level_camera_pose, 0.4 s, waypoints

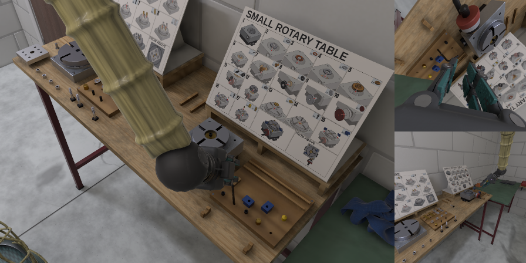R 66 634 502, 39 74 55, 10 -62 78, 24. Base. Camera 1650, 0 71 70, 100 0 0
R516659375539574555510438578024 B500500500

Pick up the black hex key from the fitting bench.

R517658377529587540478465591024
